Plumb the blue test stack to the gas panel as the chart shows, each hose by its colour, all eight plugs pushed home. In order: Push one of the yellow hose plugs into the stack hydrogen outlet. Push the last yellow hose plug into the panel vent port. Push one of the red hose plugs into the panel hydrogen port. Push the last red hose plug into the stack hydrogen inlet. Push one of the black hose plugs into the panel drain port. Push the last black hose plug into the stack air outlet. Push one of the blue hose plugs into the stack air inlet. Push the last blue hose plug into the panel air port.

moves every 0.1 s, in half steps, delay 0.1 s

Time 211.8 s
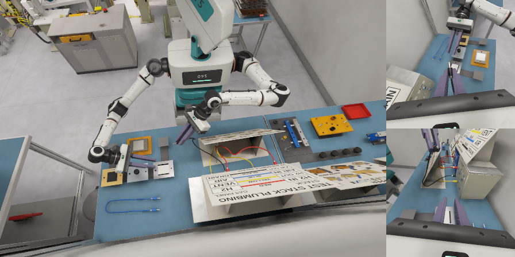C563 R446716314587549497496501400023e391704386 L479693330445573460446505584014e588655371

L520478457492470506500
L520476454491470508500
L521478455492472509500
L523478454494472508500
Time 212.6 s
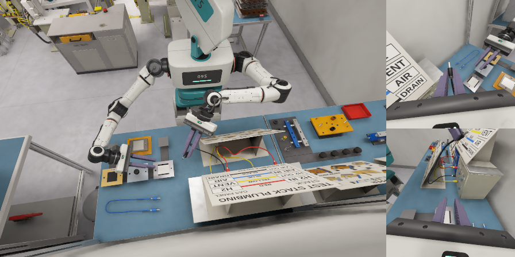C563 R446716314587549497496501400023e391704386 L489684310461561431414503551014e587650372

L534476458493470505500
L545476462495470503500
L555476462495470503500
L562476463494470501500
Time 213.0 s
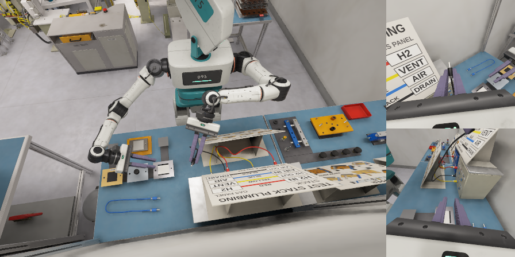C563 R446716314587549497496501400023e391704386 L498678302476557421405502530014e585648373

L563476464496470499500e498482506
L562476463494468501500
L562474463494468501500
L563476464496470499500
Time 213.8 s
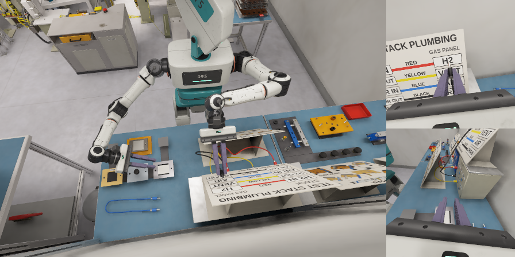C563 R446716314587549497496501400023e391704386 L524668288512550414401501487014e584642375

hold
hold
L513502503500498500500
L529506506503496500500
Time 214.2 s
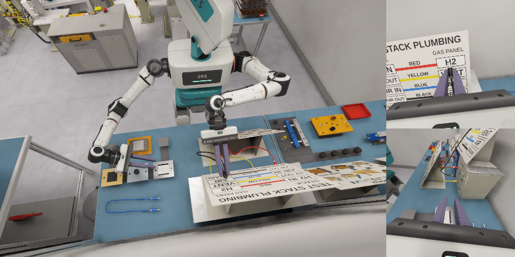C563 R446716314587549497496501400023e391704386 L526668287514550415401501485014e583642375

L546512507504494501500
L556514510504492501500
L561514511504492501500e541502513
L562514512504492501500
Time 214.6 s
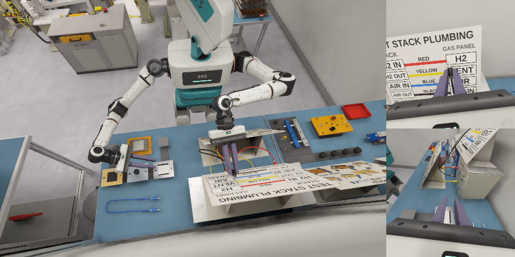C563 R446716314587549497496501400023e391704386 L536670289518552417402501480014e590643376

L562514512507492501500
L562514510507490501500
L562512510504490501500
L562512512504492501500e539502522
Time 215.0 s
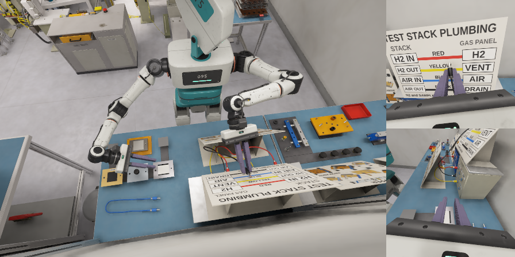C563 R446716314587549497496501400023e391704386 L550673292522556420404501474014e599645379

L562514512504492501500
L560516516506494502500
L554524519509496505500
L552526519509498508500
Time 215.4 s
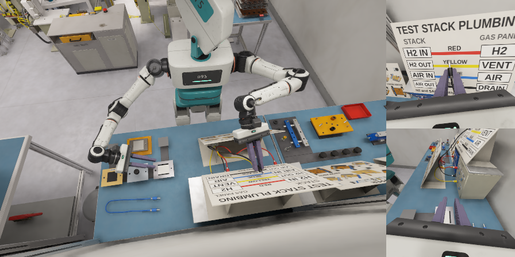C563 R446716314587549497496501400023e391704386 L563677296525559424405501469014e608646384

L548530524512502510500
L544534528514506511500
L544534528513506513500e549520541
L544534526511504512500
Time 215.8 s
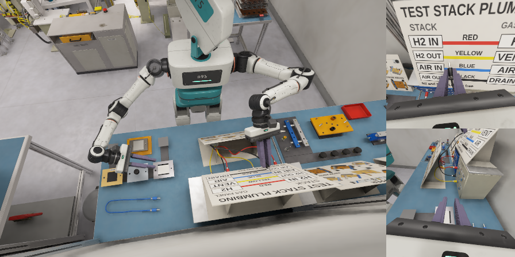C563 R446716314587549497496501400023e391704386 L573684301518568429404495471014e618651391

L544534526513504513500
L544534528513506513500
L544532528513506513500
L543534530513504513500
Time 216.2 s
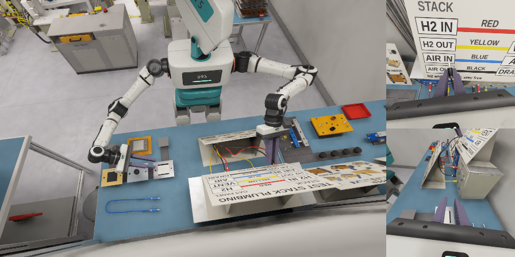C563 R446716314587549497496501400023e391704386 L583691307509575434404488474014e628657400

L541534529513506513500
L542534527513506513500
L541534526511506515500
L539536525512508517500
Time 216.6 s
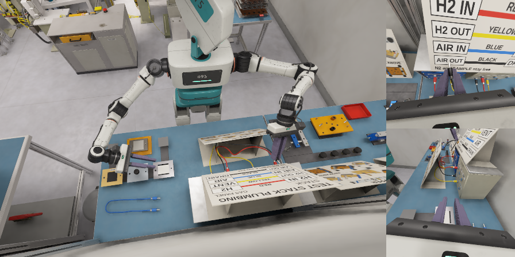C563 R446716314587549497496501400023e391704386 L592699314498581441405480477014e634662410

L538536523512510520500
L536536522511510522500
L536536522509508520500
L538536523509508520500
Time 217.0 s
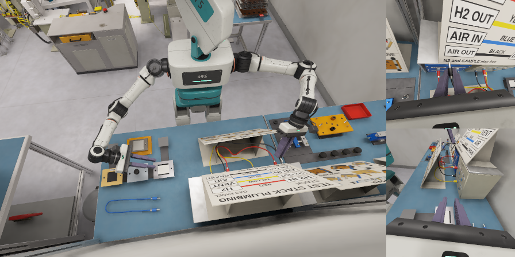C563 R446716314587549497496501400023e391704386 L600707319481583448407467481014e639667419

L537536525511510522500
L535534524511510522500
L529528519507508516500
L521520512505506509500
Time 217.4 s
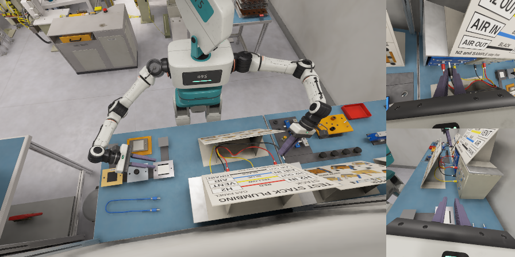C563 R446716314587549497496501400023e391704386 L607715324464582456413454485014e641671426

L511510506503502505500
hold
hold
hold
L504508501500502503500
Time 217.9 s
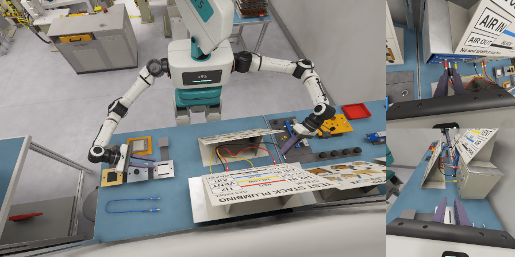C563 R446716314587549497496501400023e391704386 L609717325460582458414451485014e641672427

L506518502501502506500
L510526503500500510500
L513532503499500514500e502504510
L515536504500502516500
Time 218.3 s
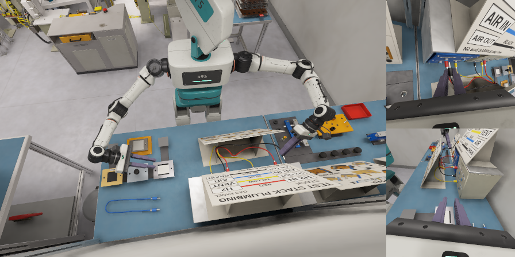C563 R446716314587549497496501400023e391704386 L610720326456580458416447486014e641673427

L513536503500502516500
L513538503500502516500
L513536503499502514500
L513534503500500513500
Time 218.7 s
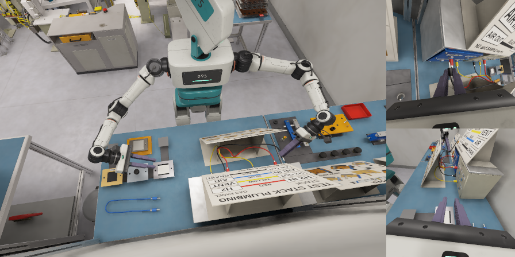C563 R446716314587549497496501400023e391703386 L613728327446573459423437487014e641674428

L510534503500500513500
L506536502498502512500
L500538500498500509500
L493538499498500506500
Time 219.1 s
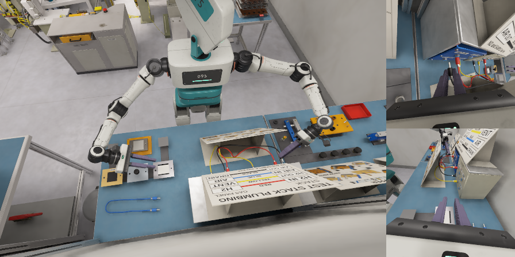C563 R446716314587549497496501400023e391703386 L615736327439567458430429489014e641678427

L487536497498500506500
L484536497496500505500
L484538497497500503500
L483538496497500503500
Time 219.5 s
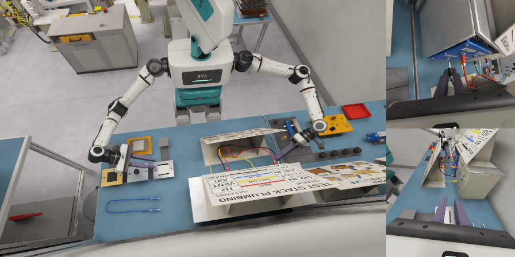C563 R446716314587549497496501400023e391703386 L612744327436563457434426490014e640681426

L482536493497500503500e496508486
L478532492
L475526492499500502500
L478522495
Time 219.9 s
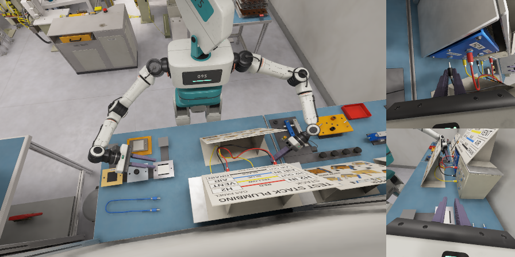C563 R446716314587549497496501400023e391703386 L608752325435561456435424491014e639683423

L485516496
L491508498
hold
hold
